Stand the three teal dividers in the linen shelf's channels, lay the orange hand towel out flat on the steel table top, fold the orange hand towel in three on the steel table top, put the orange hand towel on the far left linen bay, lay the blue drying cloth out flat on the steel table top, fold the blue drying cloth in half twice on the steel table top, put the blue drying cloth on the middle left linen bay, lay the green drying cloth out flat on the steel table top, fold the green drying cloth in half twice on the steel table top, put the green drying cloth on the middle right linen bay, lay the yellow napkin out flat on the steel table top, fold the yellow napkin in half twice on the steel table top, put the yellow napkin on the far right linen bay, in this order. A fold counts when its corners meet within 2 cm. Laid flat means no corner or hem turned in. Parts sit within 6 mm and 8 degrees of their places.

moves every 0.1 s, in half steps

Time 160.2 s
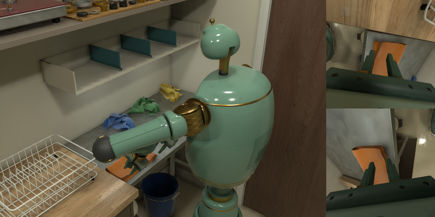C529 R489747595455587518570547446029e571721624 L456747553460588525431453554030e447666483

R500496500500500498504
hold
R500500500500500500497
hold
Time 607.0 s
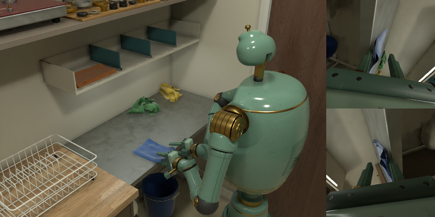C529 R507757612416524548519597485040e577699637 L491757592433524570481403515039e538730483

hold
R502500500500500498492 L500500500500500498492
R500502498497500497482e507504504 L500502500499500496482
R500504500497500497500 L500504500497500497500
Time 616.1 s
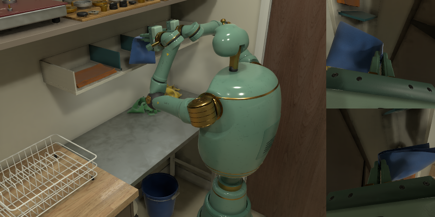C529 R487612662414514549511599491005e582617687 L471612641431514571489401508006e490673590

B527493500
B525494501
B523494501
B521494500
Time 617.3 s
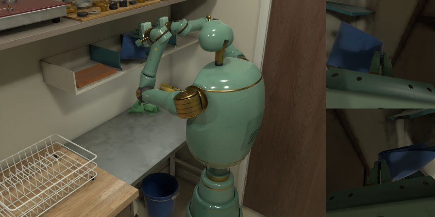C529 R475612677414514549511599491005e569617704 L459612656431514571489401508006e477673607

hold
hold
hold
R495500505 L495500505
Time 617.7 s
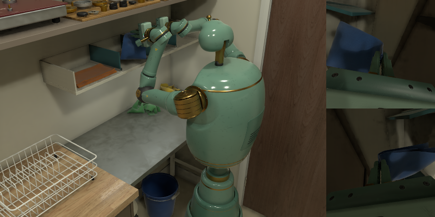C529 R475612677414513549511599491005e569617704 L459612656431514571489401508006e477673607

R490500509 L490498511
R481500515 L482500517500500502500
R476498521500500502500 L475500523
R471500524502500501500 L470500526
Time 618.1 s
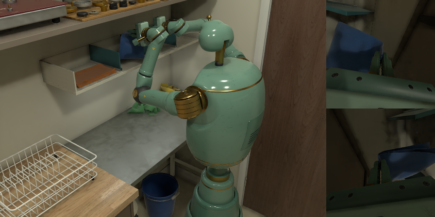C529 R471612681414513549510599492005e568619705 L454612661431513571489401508006e473672604

R470500526502500501500 L470500528502500501500
R468500529 L468500529
R468500529500500502500 L466500529
R468500529 L468500529501502504500
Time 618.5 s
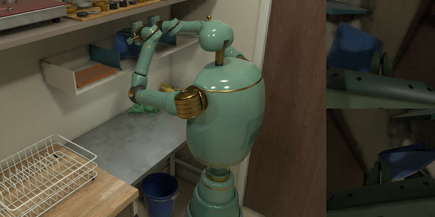C529 R463612688414512550510599492005e565622705 L447612667431512571490401507006e468670600

R468502529502500501500 L468498527
R468500527 L468498527
R468500527 L468500527502500501500
R468500527501500504500 L469500524
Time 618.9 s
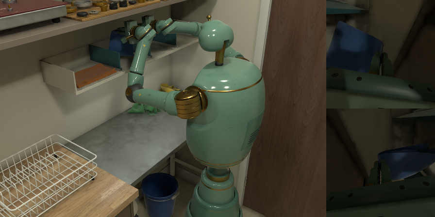C529 R456612694414511550509599493005e562625705 L440612674430511571492401507006e465667598

R468500527 L469502522
R466500527 L469502524502502501500
R467500525e486502493 L470502526
R467500525502500501500e485502491 L468500527500500502500
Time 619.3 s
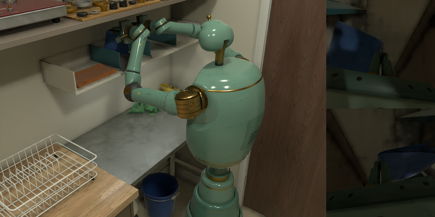C529 R448613700414510550508599494005e558627704 L432613679431510572492400506006e463665596

R467500525 L467498525
R469502524 L469500522502500501500
R473500523 L472500520
R480500518 L479502516
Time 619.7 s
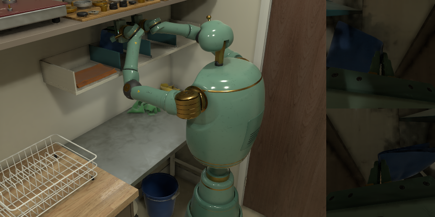C529 R441613705414510550508600494005e554628701 L425613684431509571493400505006e463662596

R487500514 L486500512
hold
R500498500500500502500 L500498500500500502500
hold
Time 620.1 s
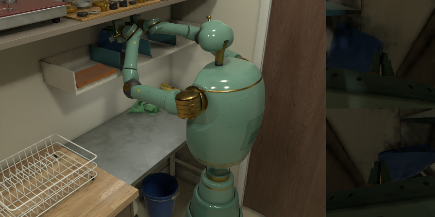C529 R439613707414509550507600494005e553629701 L424613686431509571493400505006e463661596

hold
L502498500
hold
L502496500
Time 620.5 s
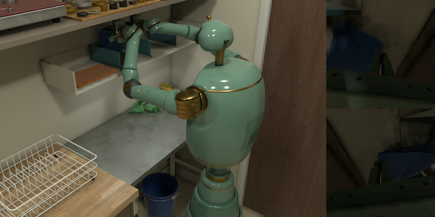C529 R439613707414509550507600494005e553629701 L424613686431508571494400505006e463661596

L502496500
hold
hold
hold
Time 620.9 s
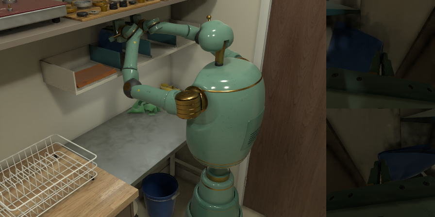C529 R439613706414509550507600494005e553629701 L424613686431508571494400505006e463661596

hold
R503504497500500498500 L503502497500500498500
R505508495499500496500 L507506496497500497500
R509512494497500495500 L511512493495500495500
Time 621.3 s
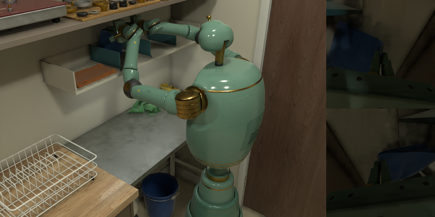C529 R440615706414511550509599494005e553629701 L425614685431511571492401507006e463661596

R512516491494500493500 L512516491494500493500
R517518487494500491500 L515518488494500491500
R519518487494500491500 L519518487494500491500
R521516484492500492500 L521514484494500491500
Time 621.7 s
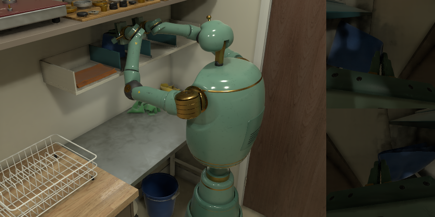C529 R443619704415518549515598489005e555629702 L428618683432518571486402511006e464663597

R522514482491500490500 L523512484491500490500
R522512482491500490500 L522512482491500490500
R522510482493500489500 L520512482493500489500
R521512484493500489500 L518514483491500490500
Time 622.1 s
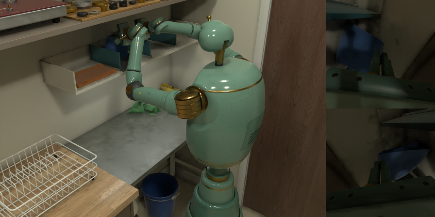C529 R448622700416527548522596483005e557628703 L433621679434527570478404517006e465665598

R519516485491500490500e508488500 L517516485491500490500
R515520486491500490500 L514520488491500490500
R514524488491500488500 L512522489491500490500
R510528491491500488500 L510524491491500490500
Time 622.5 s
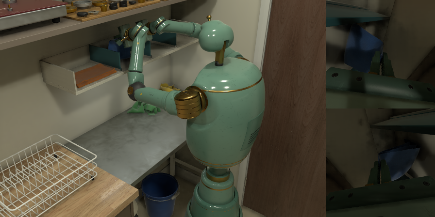C529 R451627697419537546530593477005e558626703 L435626677436536568471407523006e467666600

R507524494491500490500 L509526496491500490500
R505520497494500491500 L506522499494498491500
R505512497497500495500 L503514497497498495500
R503506497 L501506498497500497500
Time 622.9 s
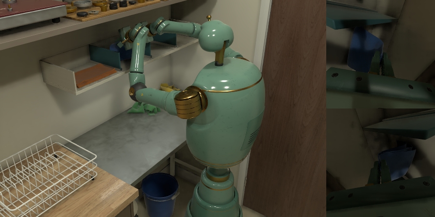C529 R452630697421543544534590473005e558626703 L436630676438542566466410526006e469668601

R501502498500500498500
L502498500
hold
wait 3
R503502497 L503502497
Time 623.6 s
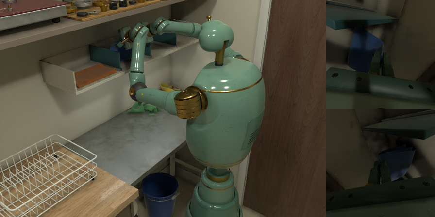C529 R452631697421543544535590473005e558626703 L436630676438543566466410527006e469668602

R505504495 L507506494
R510510491 L510510491500500498500
R514514488498500499500 L514514488
R515516488 L515518488498500499500
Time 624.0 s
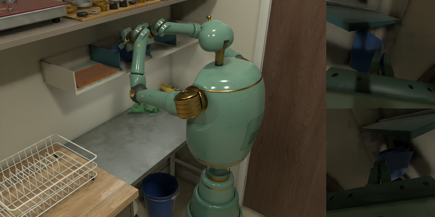C529 R454632695421544544535590473005e559627704 L438632675438544566465410527006e469671602

R515516488498500499500 L515518486498500499500
R517518487500500498500 L515518486e503518497
R517518487500500498500 L515518486499500496500e503518497
R517518487500500498500 L517520485
